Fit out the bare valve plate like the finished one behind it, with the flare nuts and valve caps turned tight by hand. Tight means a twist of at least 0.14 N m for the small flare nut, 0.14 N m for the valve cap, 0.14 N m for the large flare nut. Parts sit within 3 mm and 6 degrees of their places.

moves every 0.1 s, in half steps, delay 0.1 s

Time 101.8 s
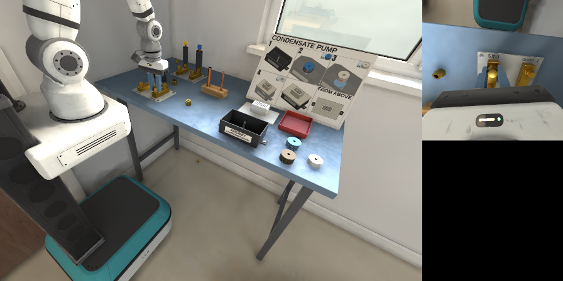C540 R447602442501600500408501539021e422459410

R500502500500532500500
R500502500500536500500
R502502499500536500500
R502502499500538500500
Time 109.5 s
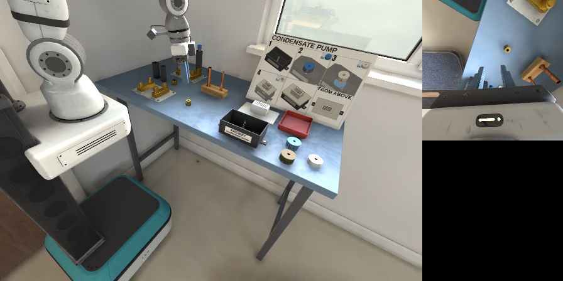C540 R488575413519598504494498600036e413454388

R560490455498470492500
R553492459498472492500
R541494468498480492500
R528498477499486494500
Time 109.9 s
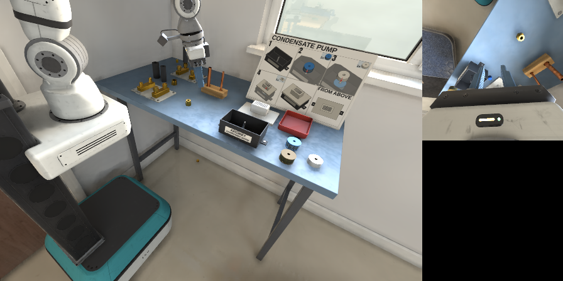C540 R499574405523597506475499597036e417455387

R516500488
hold
R500498500
hold
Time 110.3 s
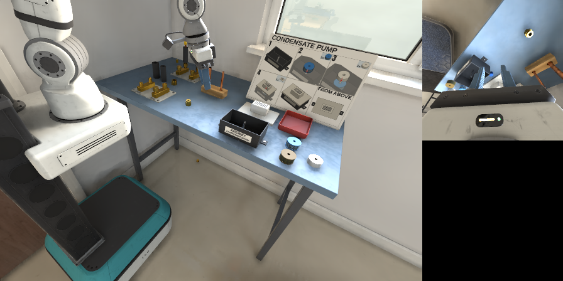C540 R501574403524597507472500596036e418455387

hold
hold
R499506482500492500500
R501510461500484500500
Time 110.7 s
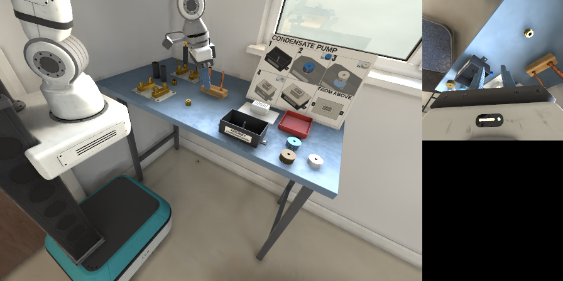C540 R501574402524597507470500596036e418455387

R502514437502476499500
R503516427503472496500
R502514421503470496500
R501512419501468497500
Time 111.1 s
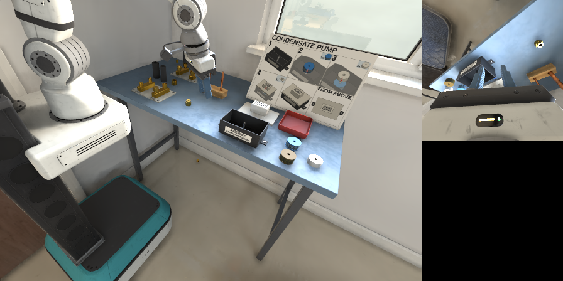C540 R501577388524596514453499588036e421455383

R502516421501466497500
R503522423501466497500
R501526424501468497500
R500530427500468496500
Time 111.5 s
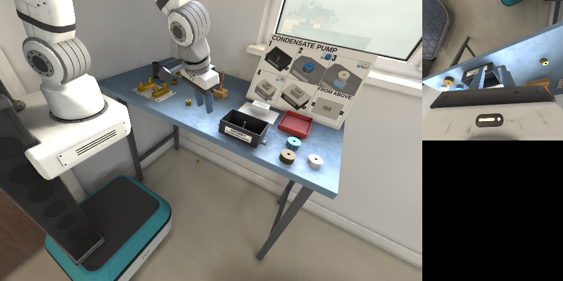C540 R501581372521596520434499575036e427457376

R499540432503468496500
R498552439503470496500
R496562452503476496500
R491566464504480495500
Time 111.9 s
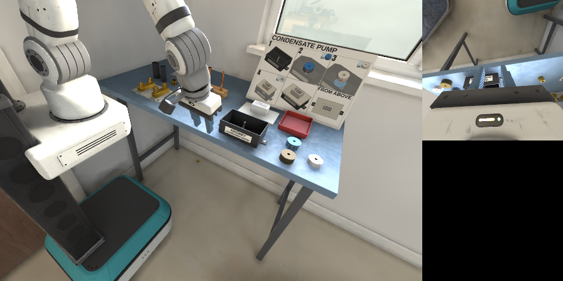C540 R500591360519594527420499560036e438462367

R491570471505482497500
R491574475505482497500
R493576479505484497500
R493578479505484497500
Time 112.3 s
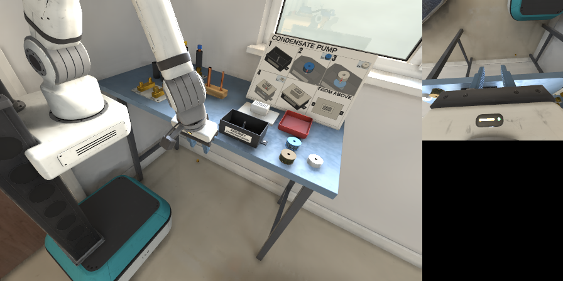C540 R498606354518593533413499549036e449470356

R492574477503484498500
R493568479503486496500
R494552485503490496500
R495536491502492499500
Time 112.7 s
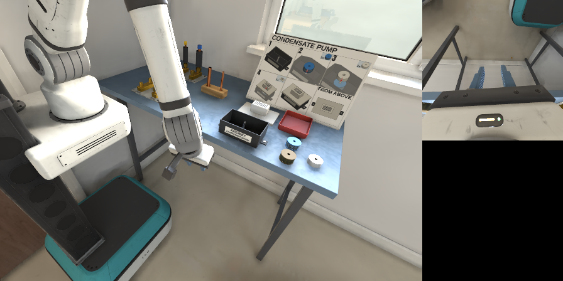C540 R497621350516591538408499540036e458481347

R497518495
hold
hold
hold
hold
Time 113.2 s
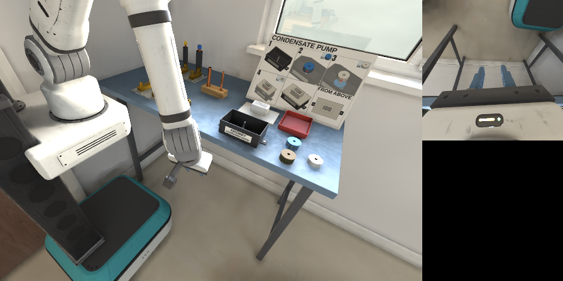C540 R496622350515591538408499538036e459482346

R500502500
R500508500e500508500
R500516500e498516501
R501524502e498524501
R501528502e498530501
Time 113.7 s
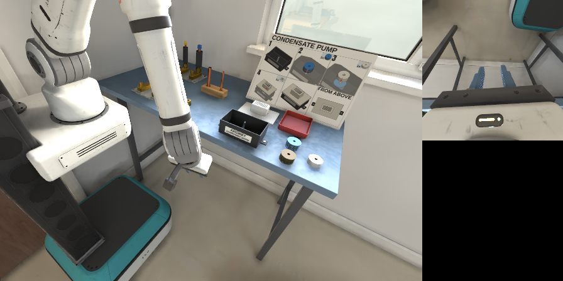C540 R496626350515591538408499539036e459485346

R500536500e498536501
R500542500e497542499
R500548500e501548497
R500554500e504550495
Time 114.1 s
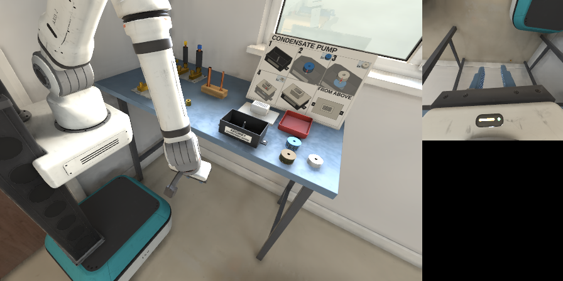C540 R497634350515591538408499538036e460494346

R500554500e504550495
R500550500e503548496
R500544500e500544500
R500544500e500544500
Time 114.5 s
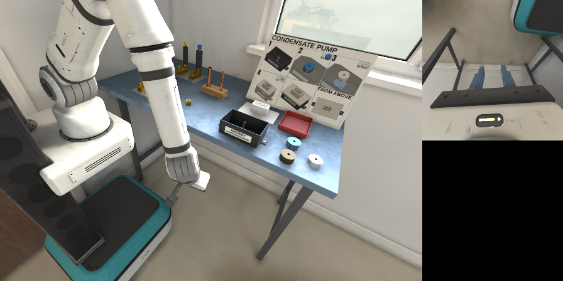C540 R497645350515591538408499539036e460504345

R500544500e500544500
R500542500e498542501
R500542500e498542501
R500544500e500544500
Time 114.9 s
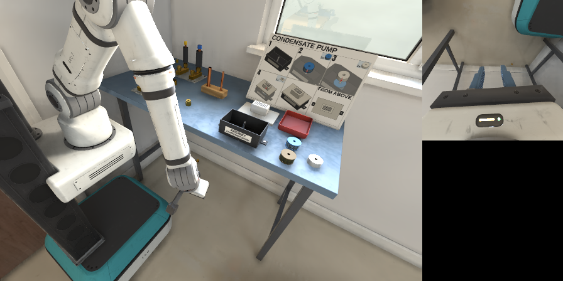C540 R497654350515591538408499538036e460513345

R500544500e500544500
R500546500e500544500
R498544501e498544501
R500546500e500546500
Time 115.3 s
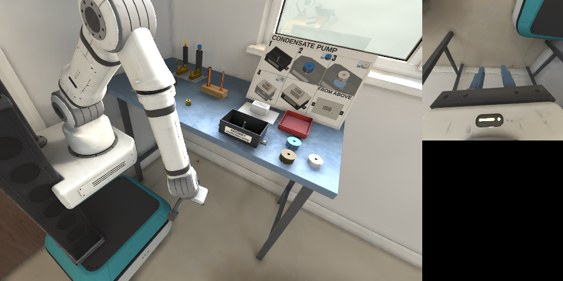C540 R496664350515591538408499539036e460523345

R500544500e498544501
R500546500e500546500
R500544500e498544501
R500546500e500546500
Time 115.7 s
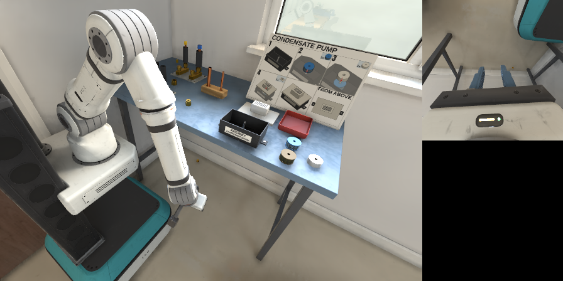C540 R496673350515591538408499539036e460532345

R500548500e502546499
R500546500e502546499
R500542500e500542500
R500540500e498540501
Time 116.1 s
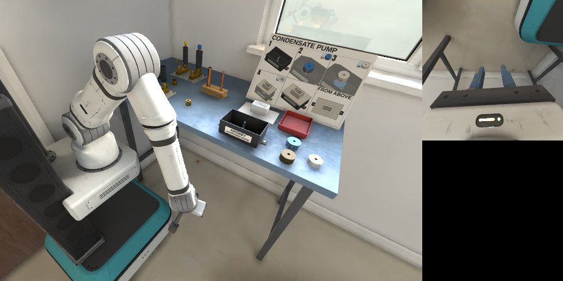C540 R497682350515591538408499539036e461541345

R500540500e498540501
R500544500e500544500
R500546500e500546500
R500546500e500546500
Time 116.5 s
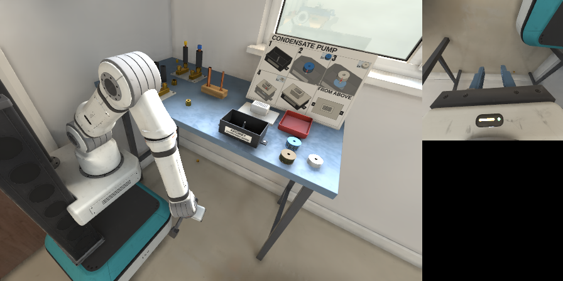C540 R497691350515591538408499539036e461550345

R500544500e500544500
R500544500e500544500
R500544500e498544501
R500544500e498544501
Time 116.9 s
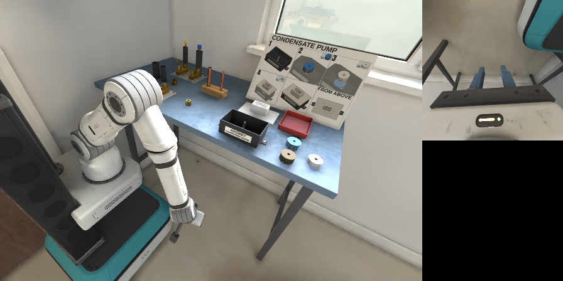C540 R497700350515591538408499539036e460560345

R500544500e500544500
R500544500e500544500
R500544500e500544500
R500544500e500544500
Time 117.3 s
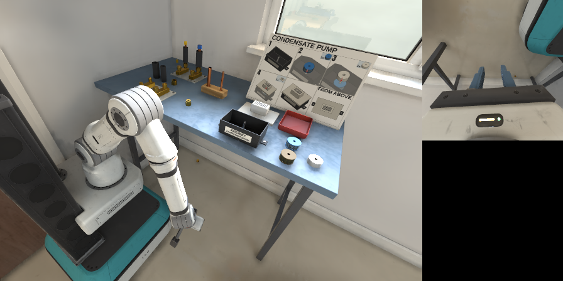C540 R497710350515591538408499538036e460569345

R500544500e500544500
R500542500e498542501
R500538500e497540502
R500532500e493536504
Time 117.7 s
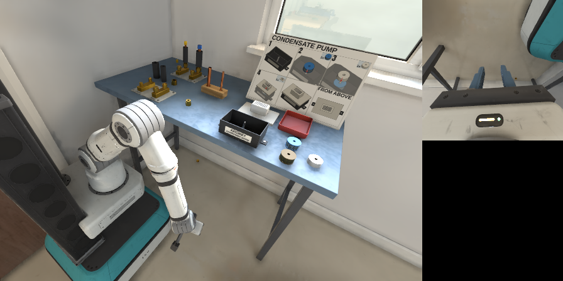C540 R497718350515591538408499538036e460578345

R500526500e493528504
R500518500
R500512500e500510500
R500506500
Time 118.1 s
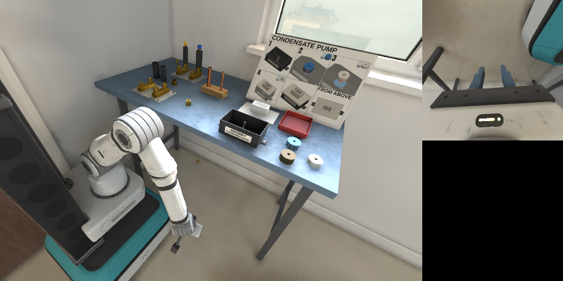C540 R497722350515591538408499539036e459582346

hold
hold
hold
R500502500
R500512500e500512500
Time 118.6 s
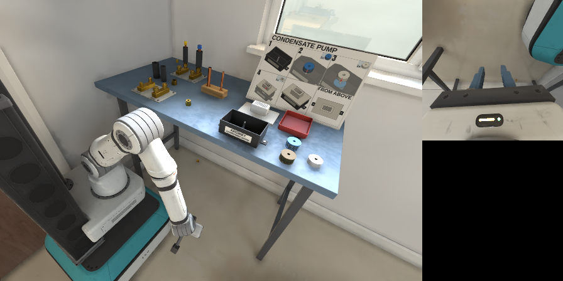C540 R496722350515591538408499539036e459582346

R500530500e500530500
R500544500e500544500
R500548500e502548499
R500544500e500544500
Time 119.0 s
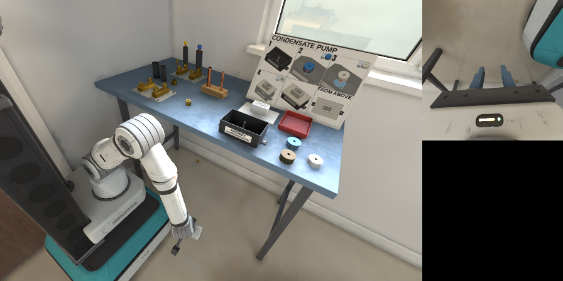C540 R496729350515591538408499538036e460590345

R500534500e498534501
R500516500
hold
hold
